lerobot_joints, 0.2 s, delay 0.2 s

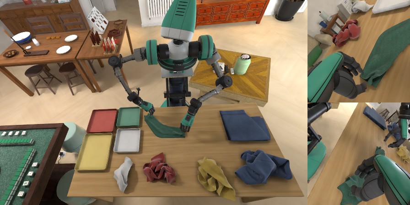R joints 25 84 -44 117 108 -50 -64, 352 -260 73, 0 0 -100, 18 98 0, 27, tips 15 26 124, 21 68 125, 4 68 125, -13 68 122, -28 70 110. L joints 49 29 -58 98 40 -63 19, 518 15 78, 0 0 -100, -80 60 0, 26, tips 15 -26 124, 21 -68 125, 4 -68 125, -12 -68 122, -28 -70 109. Torso joints 281. Base. Camera 1068 -118 1108, -61 -8 -79, -1 100 -9
{"right_j1.pos": 25.3, "right_j2.pos": 83.6, "right_j3.pos": -44.4, "right_j4.pos": 116.5, "right_j5.pos": 108.1, "right_j6.pos": -49.9, "right_j7.pos": -64.3, "right_grip.pos": 28, "right_thumb_x.pos": 15.0, "right_thumb_y.pos": 26.0, "right_thumb_z.pos": 124.2, "right_index_x.pos": 21.1, "right_index_y.pos": 67.8, "right_index_z.pos": 125.3, "right_middle_x.pos": 3.8, "right_middle_y.pos": 67.5, "right_middle_z.pos": 125.0, "right_ring_x.pos": -12.7, "right_ring_y.pos": 67.8, "right_ring_z.pos": 121.8, "right_little_x.pos": -27.6, "right_little_y.pos": 69.8, "right_little_z.pos": 109.6, "left_j1.pos": 49.3, "left_j2.pos": 29.2, "left_j3.pos": -58.4, "left_j4.pos": 97.7, "left_j5.pos": 40.3, "left_j6.pos": -63.4, "left_j7.pos": 19.1, "left_grip.pos": 28, "left_thumb_x.pos": 15.0, "left_thumb_y.pos": -26.2, "left_thumb_z.pos": 124.1, "left_index_x.pos": 20.9, "left_index_y.pos": -67.8, "left_index_z.pos": 125.2, "left_middle_x.pos": 4.0, "left_middle_y.pos": -67.6, "left_middle_z.pos": 124.8, "left_ring_x.pos": -12.4, "left_ring_y.pos": -67.5, "left_ring_z.pos": 121.9, "left_little_x.pos": -28.0, "left_little_y.pos": -69.8, "left_little_z.pos": 109.4, "t1.pos": 281.5, "forward.pos": 0.0, "left.pos": 0.0, "turn_left.pos": 0.0}

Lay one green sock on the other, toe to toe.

{"right_j1.pos": 23.5, "right_j2.pos": 87.4, "right_j3.pos": -45.2, "right_j4.pos": 119.7, "right_j5.pos": 106.3, "right_j6.pos": -41.5, "right_j7.pos": -55.5, "right_grip.pos": 28, "right_thumb_x.pos": 15.0, "right_thumb_y.pos": 26.1, "right_thumb_z.pos": 124.2, "right_index_x.pos": 21.1, "right_index_y.pos": 67.5, "right_index_z.pos": 124.8, "right_middle_x.pos": 3.7, "right_middle_y.pos": 67.4, "right_middle_z.pos": 124.9, "right_ring_x.pos": -12.5, "right_ring_y.pos": 66.9, "right_ring_z.pos": 121.8, "right_little_x.pos": -27.5, "right_little_y.pos": 70.0, "right_little_z.pos": 109.6, "left_j1.pos": 50.1, "left_j2.pos": 31.3, "left_j3.pos": -58.1, "left_j4.pos": 96.5, "left_j5.pos": 48.7, "left_j6.pos": -60.7, "left_j7.pos": 8.1, "left_grip.pos": 28, "left_thumb_x.pos": 15.0, "left_thumb_y.pos": -26.3, "left_thumb_z.pos": 124.1, "left_index_x.pos": 20.9, "left_index_y.pos": -67.7, "left_index_z.pos": 125.2, "left_middle_x.pos": 4.1, "left_middle_y.pos": -67.6, "left_middle_z.pos": 124.8, "left_ring_x.pos": -12.4, "left_ring_y.pos": -67.6, "left_ring_z.pos": 121.9, "left_little_x.pos": -28.0, "left_little_y.pos": -69.9, "left_little_z.pos": 109.4, "t1.pos": 281.4, "forward.pos": 0.0, "left.pos": -0.1, "turn_left.pos": 0.0}
